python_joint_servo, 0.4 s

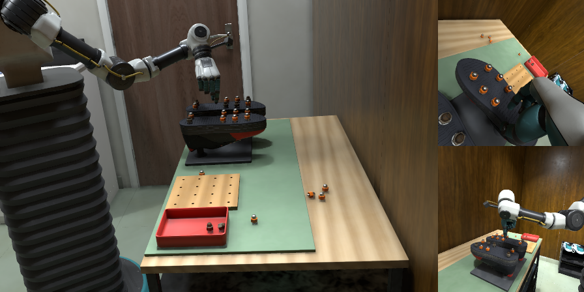R joints 41 -9 61 -45 -111 97, 536 -256 1006, 0 0 -100, -24 -97 0, 13, tips 15 27 125, 15 66 125, 7 44 72, -10 40 66, -21 39 59. Torso joints 460. Base. Camera -90 -1588 1439, 39 84 -38, 89 -46 -9
arm.servo_j([0.722, -0.163, 1.069, -0.791, -1.943, 1.690])
arm.gripper.move(0.013)
arm.move_thumb(0.015, 0.027, 0.125)
arm.move_index(0.015, 0.066, 0.125)
arm.move_middle(0.007, 0.044, 0.072)
arm.move_ring(-0.010, 0.040, 0.066)
arm.move_little(-0.021, 0.039, 0.059)
torso.move(0.460)
base.move(0.000, 0.000, 0.000)

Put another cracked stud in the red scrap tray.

arm.servo_j([0.703, -0.164, 1.111, -0.798, -1.954, 1.675])
arm.move_middle(0.007, 0.044, 0.074)
base.move(-0.045, -0.017, 0.020)
